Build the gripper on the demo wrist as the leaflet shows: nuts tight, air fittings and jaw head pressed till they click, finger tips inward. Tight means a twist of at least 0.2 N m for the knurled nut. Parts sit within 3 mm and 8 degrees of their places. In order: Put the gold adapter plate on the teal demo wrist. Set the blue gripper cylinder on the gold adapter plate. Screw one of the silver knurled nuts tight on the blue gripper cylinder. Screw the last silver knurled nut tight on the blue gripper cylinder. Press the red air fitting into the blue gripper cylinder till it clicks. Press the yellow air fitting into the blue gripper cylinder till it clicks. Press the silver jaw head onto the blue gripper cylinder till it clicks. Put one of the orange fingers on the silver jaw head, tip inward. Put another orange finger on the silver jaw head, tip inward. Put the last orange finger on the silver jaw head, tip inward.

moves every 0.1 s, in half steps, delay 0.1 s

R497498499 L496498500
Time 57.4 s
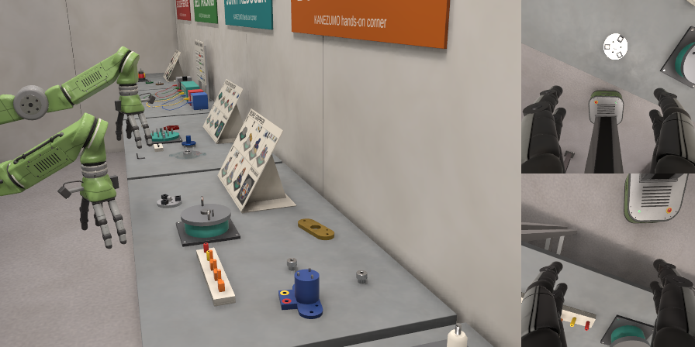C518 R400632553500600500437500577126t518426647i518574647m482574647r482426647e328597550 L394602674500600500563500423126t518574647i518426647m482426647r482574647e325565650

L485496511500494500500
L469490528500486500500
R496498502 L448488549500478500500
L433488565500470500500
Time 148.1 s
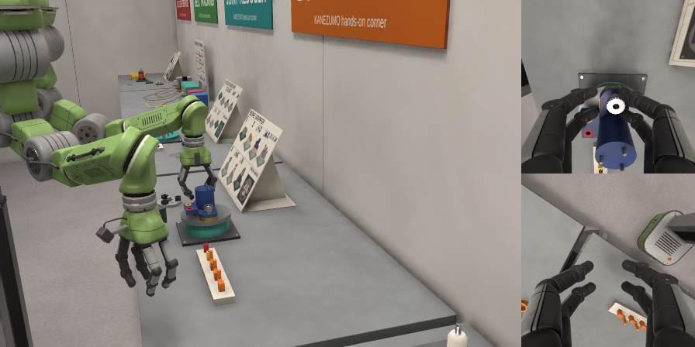C518 R445624475500600500423500564040t518472646i518528647m482528647r482472646e388575525 L450636634500600500597500526031t518523647i518477647m482477646r482525647e373587637

L528500531r500499500
L509500556r500501500
L489498565
L468498559
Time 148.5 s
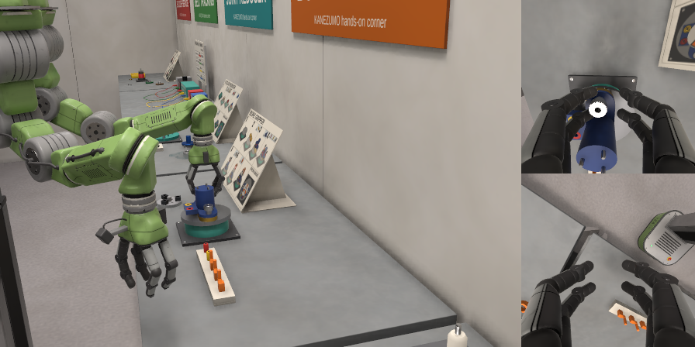C518 R445625474500600500423500564040t518472646i518528647m482528647r482472646e387575525 L455636639500600499597501526031t518523647i518477647m482470648r482522647e379585639

L457498540m500511499
L457502503m500506499
L468500471m500502500
L488500446
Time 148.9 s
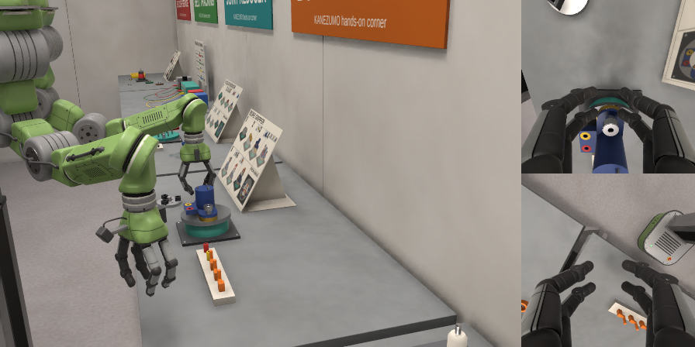C518 R445624475500600500423500564040t518472646i518528647m482528647r482472646e388575525 L447636644501600500597500526031t518523647i518477647m482478646r482523647e372587641

L506498437m500499500
L523502440
L534504464r500488498
L536500501r500495499
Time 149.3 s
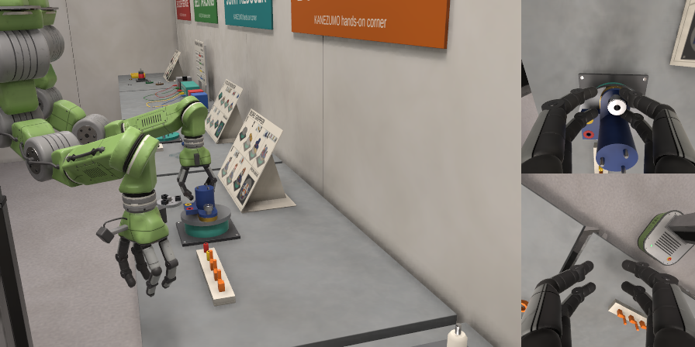C518 R445624475500600500423500564040t518472646i518528647m482528647r482472646e388575525 L450637634500600500597500526031t518523647i518477647m482477646r482525647e373587637

L527500529r500499500
L508496554
L489494565
L470494558
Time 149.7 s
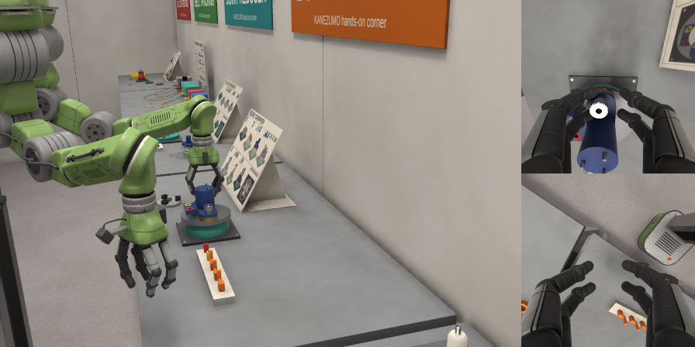C518 R445625475500600500423500564040t518472646i518528647m482528647r482472646e387575525 L454637639500600499597501526031t518523647i518477647m482471648r482522647e378585639

L459496540m500509499
L458500500
L467500469m500501500
L487500444
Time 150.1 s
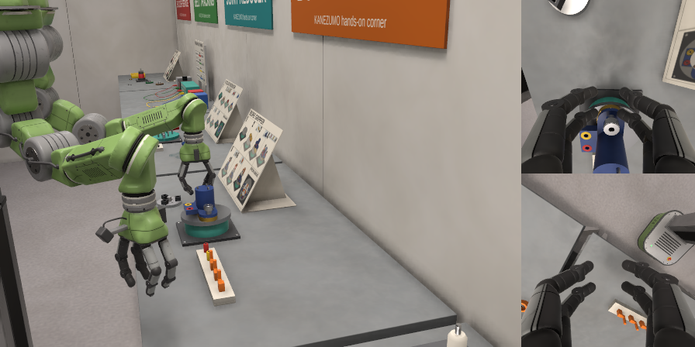C518 R445624475500600500423500564040t518472646i518528647m482528647r482472646e388575525 L447636644501600500597499526031t518523647i518477647m482478647r482523647e371587641

L507500437
L525502437
L537500462r500487498
L538498500r500495499
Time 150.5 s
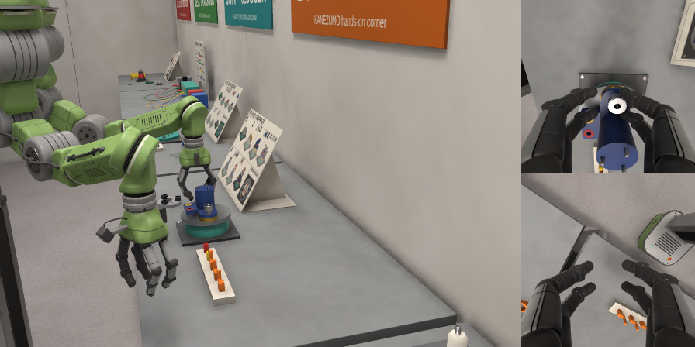C518 R445624475500600500423500564040t518472646i518528647m482528647r482472646e388575525 L450636633500600500597500526031t519524647i518477647m482477647r482525647e373587637

L529500533r500499500
L510500557
L492498566
L471498556
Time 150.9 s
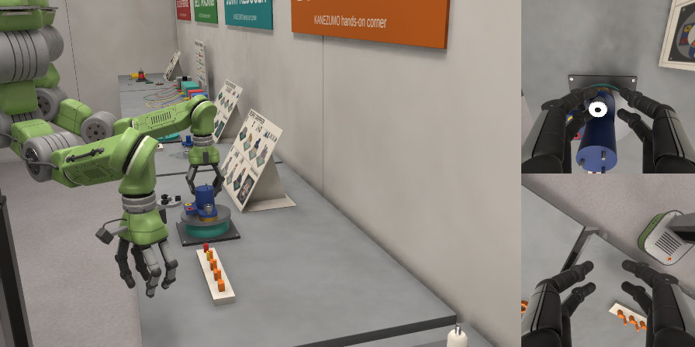C518 R445625474500600500423500564040t518472646i518528647m482528647r482472646e387575525 L455637639500600499597501526031t518523647i518477647m482470648r482522647e379585639

L464498537m500510498
L474500515
L488500503m500502500
hold
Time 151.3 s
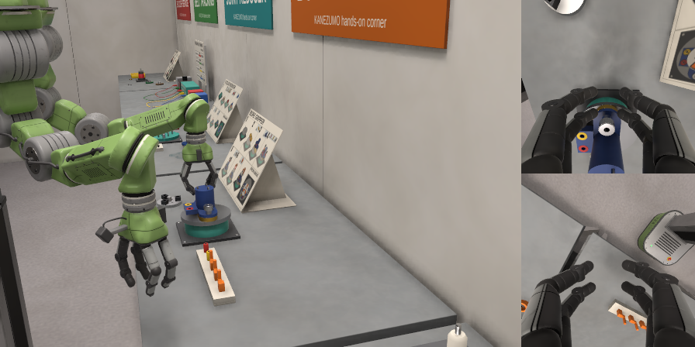C518 R445624475500600500423500564040t518472646i518528647m482528647r482472646e388575525 L449636646501600500597499526031t518523647i518477647m482477646r482522647e373587641

hold
hold
hold
L495500503
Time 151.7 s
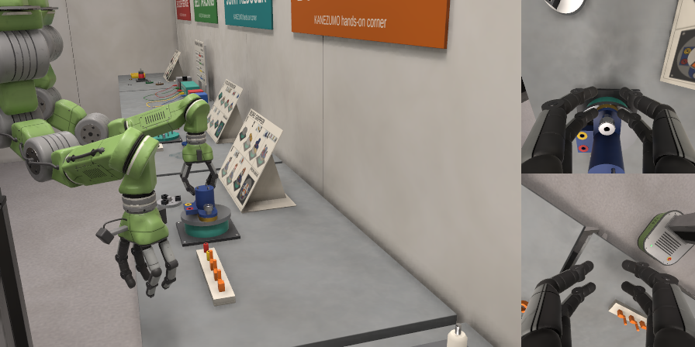C518 R445625475500600500423500564040t518472646i518528647m482528647r482472646e388575525 L449636645500600500597500526031t518523647i518477647m482477647r482522647e373587641

hold
hold
hold
L483496488
L472494474
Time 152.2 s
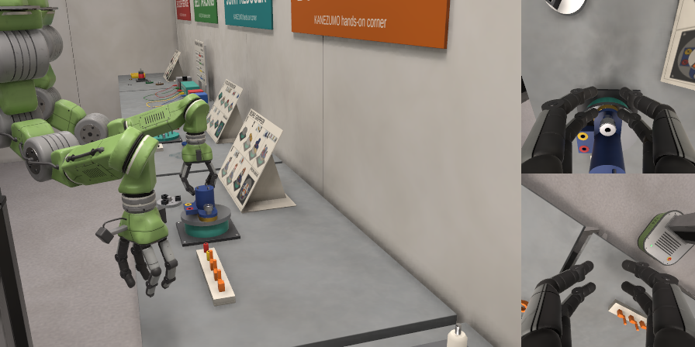C518 R445624475500600500423500564040t518472646i518528647m482528647r482472646e388575525 L449637645500600500597500526031t518523647i518477647m482478647r482522647e373587641

L483498455
L503502441
L524502440r500493498
L537500460r500487497
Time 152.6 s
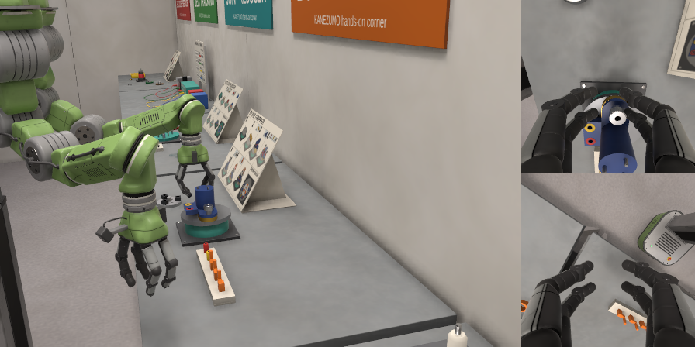C518 R445624475500600500423500564040t518472646i518528647m482528647r482472646e388575525 L447636638501600500596499526031t518523647i518477647m482478647r482533649e371587638

L537498498r500494499
L526500532r500499500
L506500559
L488496568
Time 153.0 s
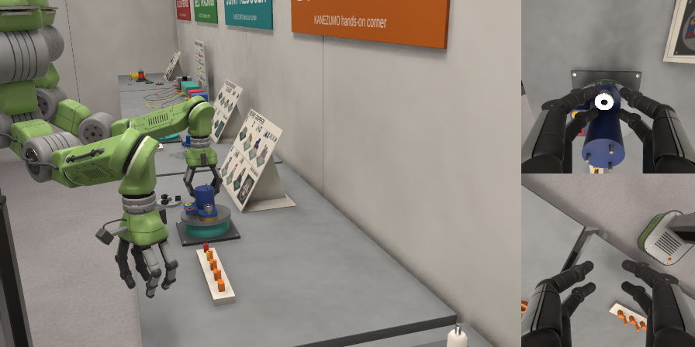C518 R445625474500600500423500564040t518472646i518528647m482528647r482472646e388575525 L454637635500600500597500526031t518523647i518477647m482478647r482522646e378586638

L469496561
L463496538m500508498
L461500501m500503499
L470500470
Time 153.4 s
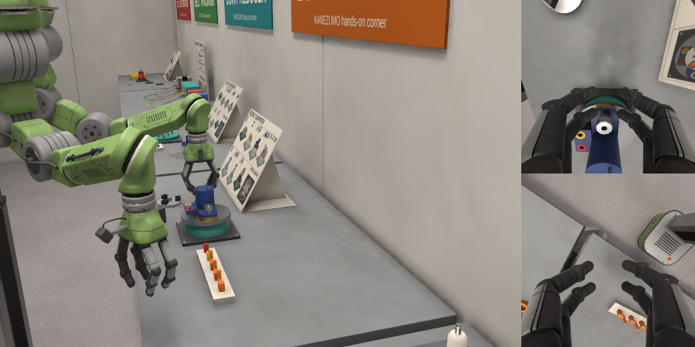C518 R445624475500600500423500564040t518472646i518528647m482528647r482472646e388575525 L449636646500600500597500526031t518523647i518477647m482477647r482522646e373587641

L488498448
L506498439
L523500442
L534498464r500489498
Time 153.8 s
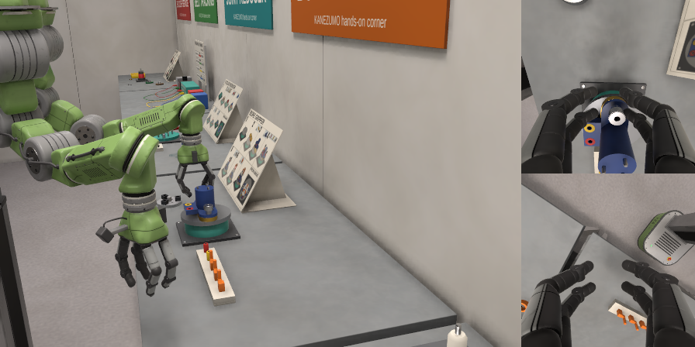C518 R445624475500600500423500564040t518472646i518528647m482528647r482472646e388575525 L447636638501600500596499526031t518523647i518477647m482477647r482532648e371587638

L536496501
L529498533r500499500
L510500557
L489500565
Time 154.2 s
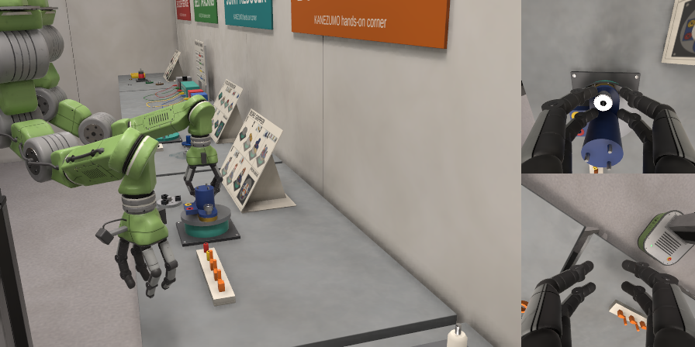C518 R445625474500600500423500564040t518472646i518528647m482528647r482472646e388575525 L454636636500600500597500526031t518523647i518477647m482477647r482522646e378586638

L471500560
L460500537m500510498
L457502498m500504499
L465500468m500501500
